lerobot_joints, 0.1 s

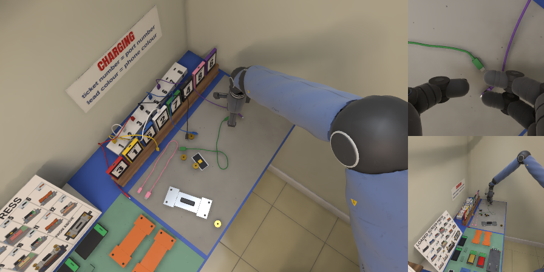R joints -12 130 -75 89 1 39 -150, 214 -1054 884, 1 -1 -100, -33 -95 1, 17, tips 0 -20 159, 15 19 160, -15 19 160. Torso joints 596. Base. Camera 427 -610 1880, -8 -35 -94, -98 19 1
{"j1.pos": -12.3, "j2.pos": 130.3, "j3.pos": -74.9, "j4.pos": 89.0, "j5.pos": 1.4, "j6.pos": 39.0, "j7.pos": -150.3, "grip.pos": 11, "thumb_x.pos": 0.0, "thumb_y.pos": -20.3, "thumb_z.pos": 159.0, "index_x.pos": 15.2, "index_y.pos": 18.7, "index_z.pos": 160.4, "middle_x.pos": -15.2, "middle_y.pos": 18.9, "middle_z.pos": 160.4, "t1.pos": 595.9, "forward.pos": 0.0, "left.pos": 0.0, "turn_left.pos": 0.0}

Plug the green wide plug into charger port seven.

{"j1.pos": -14.2, "j2.pos": 133.4, "j3.pos": -71.4, "j4.pos": 94.5, "j5.pos": 1.2, "j6.pos": 36.6, "j7.pos": -151.0, "grip.pos": 11, "thumb_x.pos": 0.0, "thumb_y.pos": -20.6, "thumb_z.pos": 159.2, "index_x.pos": 15.2, "index_y.pos": 19.1, "index_z.pos": 160.8, "middle_x.pos": -15.2, "middle_y.pos": 18.8, "middle_z.pos": 160.6, "t1.pos": 595.8, "forward.pos": 0.0, "left.pos": 0.0, "turn_left.pos": 0.0}
